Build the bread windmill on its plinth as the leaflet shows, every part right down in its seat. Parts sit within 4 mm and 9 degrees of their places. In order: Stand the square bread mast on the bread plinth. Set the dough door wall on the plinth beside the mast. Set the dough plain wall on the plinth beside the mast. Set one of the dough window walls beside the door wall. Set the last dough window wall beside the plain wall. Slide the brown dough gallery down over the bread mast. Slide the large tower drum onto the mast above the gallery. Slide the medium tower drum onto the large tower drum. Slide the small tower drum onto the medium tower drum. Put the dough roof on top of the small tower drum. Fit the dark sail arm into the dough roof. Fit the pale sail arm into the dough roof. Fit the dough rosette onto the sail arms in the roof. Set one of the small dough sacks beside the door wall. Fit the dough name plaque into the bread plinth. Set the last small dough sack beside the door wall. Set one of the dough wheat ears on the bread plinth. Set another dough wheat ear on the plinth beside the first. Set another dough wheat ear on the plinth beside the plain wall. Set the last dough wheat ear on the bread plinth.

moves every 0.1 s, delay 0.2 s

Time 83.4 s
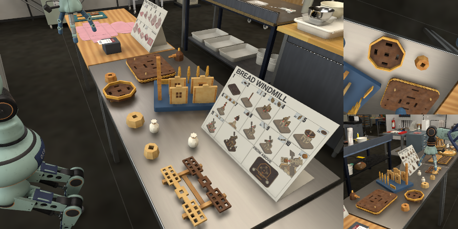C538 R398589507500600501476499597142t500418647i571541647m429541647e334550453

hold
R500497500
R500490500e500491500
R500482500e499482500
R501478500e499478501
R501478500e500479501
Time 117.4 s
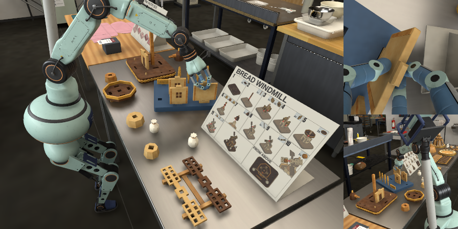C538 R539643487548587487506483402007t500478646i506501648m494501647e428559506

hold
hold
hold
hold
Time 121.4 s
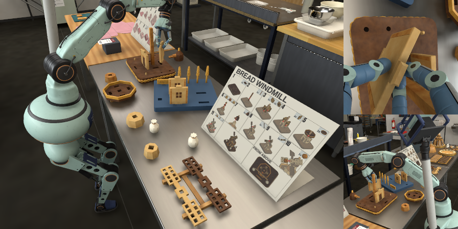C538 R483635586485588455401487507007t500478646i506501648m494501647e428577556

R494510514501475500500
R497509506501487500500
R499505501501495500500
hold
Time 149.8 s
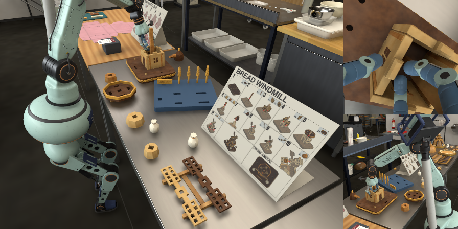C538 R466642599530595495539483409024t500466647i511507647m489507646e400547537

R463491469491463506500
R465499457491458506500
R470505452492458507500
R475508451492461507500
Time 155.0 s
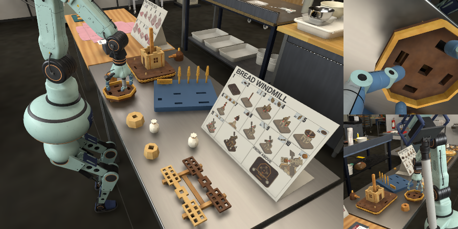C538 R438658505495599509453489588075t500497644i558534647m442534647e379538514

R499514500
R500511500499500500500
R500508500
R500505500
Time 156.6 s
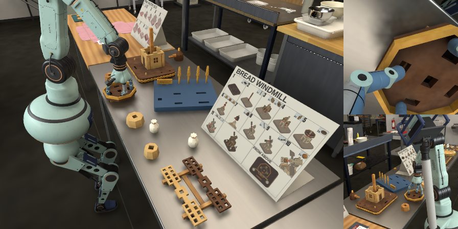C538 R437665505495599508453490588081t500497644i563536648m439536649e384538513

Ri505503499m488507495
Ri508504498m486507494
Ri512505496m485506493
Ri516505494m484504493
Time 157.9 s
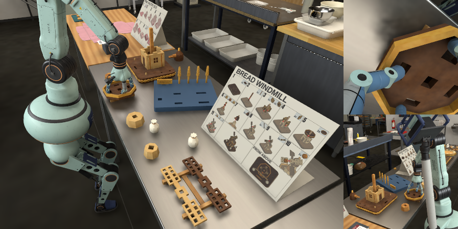C538 R437662505495600508453491588085t500497644i562537649m434538648e381538513

hold
hold
R501488512
R503475526
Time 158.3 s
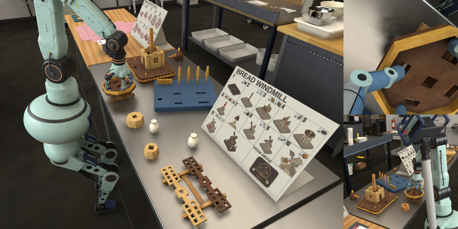C538 R437658505495600508453490587085t500497644i562537649m434538648e378537514

R505464534
R508458538501501501500
R511455539
R512453540501501501500
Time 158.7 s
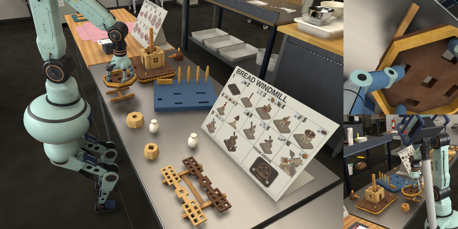C538 R439649514495600508452491587085t500497644i562537649m434538649e371537513

R513452541
R514452541502502500500
R516454540
R517455541502501501500
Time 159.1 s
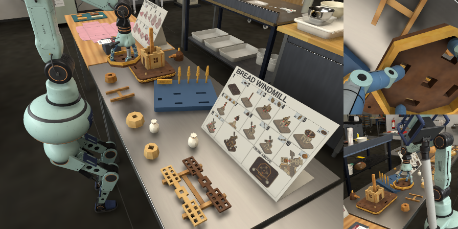C538 R444629531494600508454490588085t500497644i562537649m434538649e368537510

R518457541502501501500
R520459542502502501500
R523462543
R527467544502501501500
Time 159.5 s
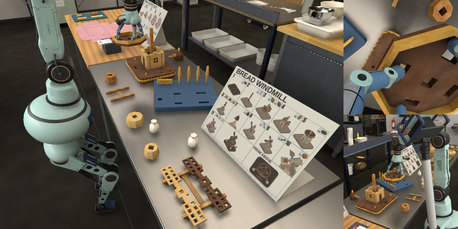C538 R451609549494599509456489589085t500497644i562537649m434538649e376537510

R531477543502502501500
R534490539
R532505530501501500500
R528517520501501500500
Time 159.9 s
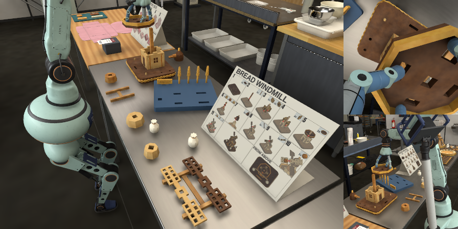C538 R463595568492599510458487590085t500497644i562537649m434538649e393541519

R519521510
R511519504
R504511500
R501503499501501499500
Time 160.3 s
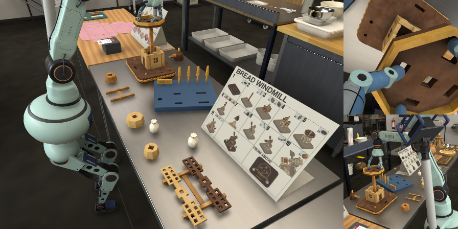C538 R475600578492599510459487590085t500497644i562537649m434538649e406547527

hold
R500499500501500500500
hold
R500500500
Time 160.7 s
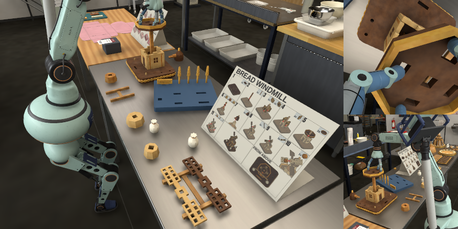C538 R476603578493599511460487591085t500497644i562537649m434538649e406547527

R500501500501500500500
R500502501502500501500
R500503501
R500503500
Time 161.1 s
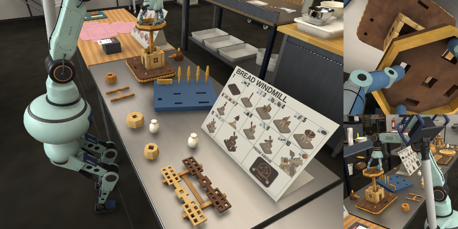C538 R476603578493599512460486591085t500497644i562537649m434538649e406547527

R500503500
R500503500
R500506500
R500508500
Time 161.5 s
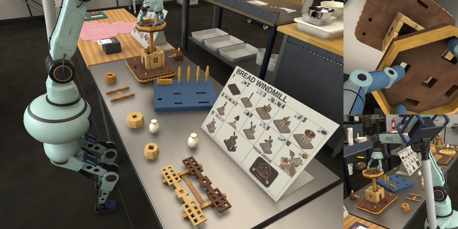C538 R476605579492599513460485590085t500497644i562537649m434538649e406547527

hold
hold
hold
R500510500
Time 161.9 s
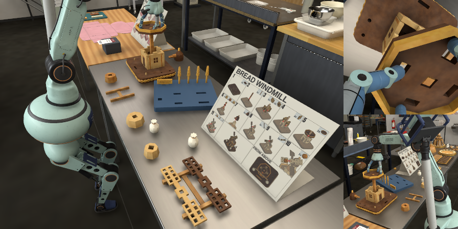C538 R476608579492599513460485590085t500497644i562537649m434538649e406547527

R500520500
R500524500
R500523499
R500523499
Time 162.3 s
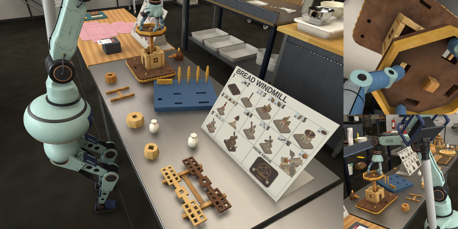C538 R476613579492599513460485590085t500497644i562537649m434538649e406547527

R500523500
R500523500
R500523500
R499523500
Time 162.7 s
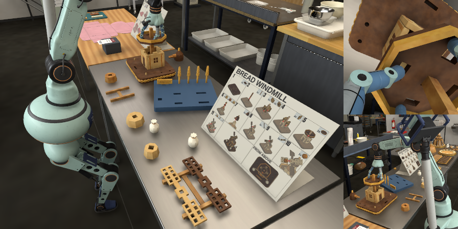C538 R476623578492599513460485590085t500497644i562537649m434538649e407548528

R499521500
R500515500
R500507500
R500503500
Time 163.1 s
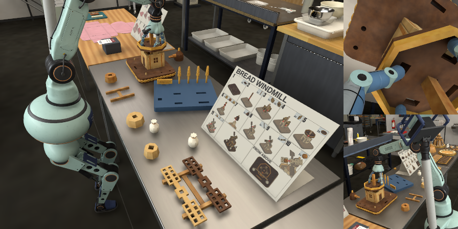C538 R476634578492599513460485590085t500497644i562537649m434538649e409549528

R500502500
R500503500
R500504499
R500505499
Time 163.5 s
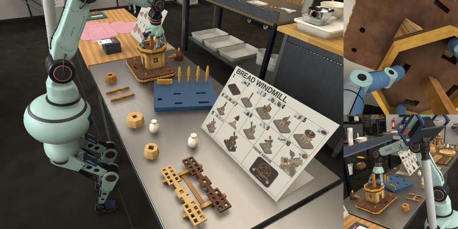C538 R476636579492599513460485591085t500497644i562537649m434538649e409549529

R500504500
hold
hold
Rt500499503i503501497m500500498
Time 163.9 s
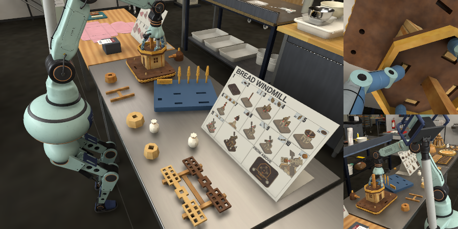C538 R476639578492599513460485591085t500497644i562537649m434538649e410549529

hold
R500499500i502501497
Ri499499498m502499499
R500499500i498498499m503498500
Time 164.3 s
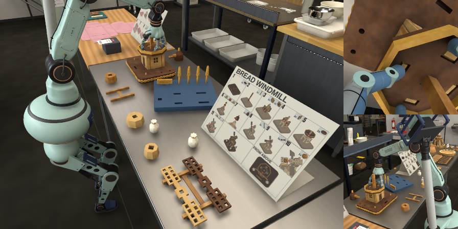C538 R476638578492599513460485590084t500497646i562536648m435537647e410549529

R500496500i497498500m504498500
R500487500i495497500m504498500
R500479500m504498500
R499484500i496498500m504498500
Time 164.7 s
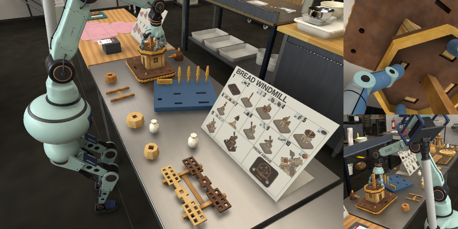C538 R476637578492599513460485590080t500496646i560535647m438536647e410549529

Ri495497500m504498500
Rm504498500
Ri495497500m504498500
Ri495497500m504498500
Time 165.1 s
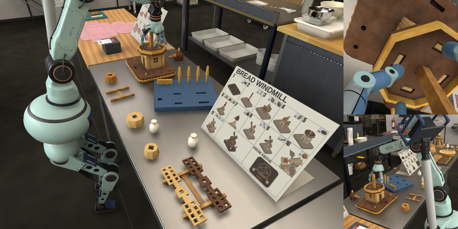C538 R476632579492599513460485590072t500496647i554531647m443533647e408548528

Ri495497500m504498500
Ri495497500m504498500
Ri495497500m504498500
Ri495497500m504497500
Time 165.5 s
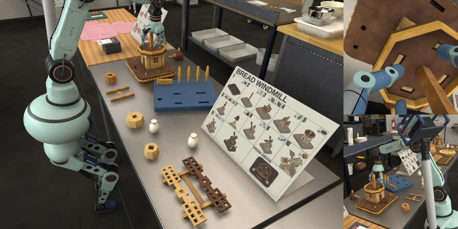C538 R476632579492599513460485590065t500496647i549528646m447531647e408548528

Ri495497500m504497500
R499494495499500499500t500475502i491495500m514492500
R496482486499499499500t500450500i503502500m502499500
R493480472t500454500i507504500m497502500
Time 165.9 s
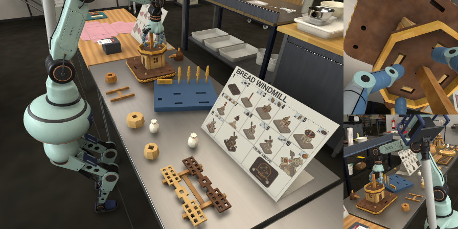C538 R476632578492599513460485590057t500496647i543525646m452528647e408548528

R490487455499498499500t500472498
R489497444498498499500t500488498
R488503439498498499500t500495499
R488508440497498499500
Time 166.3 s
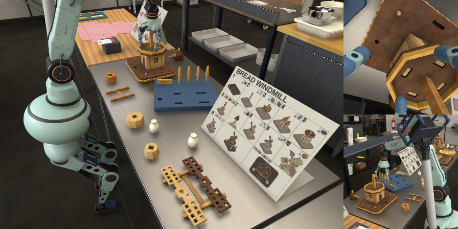C538 R473625563494599512458487590093t500447647i548528647m452528647e401544522

R489510440497498499500
R489512440497498500500
R489514439497498499500
R490515439
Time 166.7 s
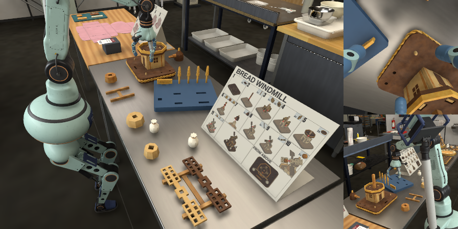C538 R467629537496599509455490589097t500443647i548528646m451528647e390540515

R490517439497498499500
R490518440497498499500
R491519441497498499500
R491521440497498499500
